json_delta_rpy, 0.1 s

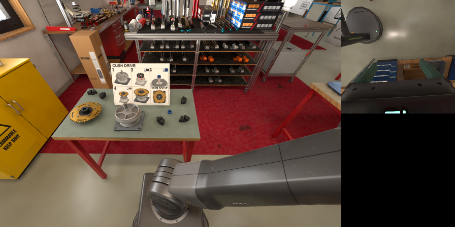R -215 -559 431, 0 0 -100, 0 -100 0, 110. Base. Head 0 45. Camera -91 -4 693, 71 0 -71, 0 -100 0

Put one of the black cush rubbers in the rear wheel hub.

{"arm": {"position": {"x": 0.0, "y": 0.5, "z": 0.2}}, "base": {"forward": 0.0, "left": 30.8, "turn_left": 0.0}}
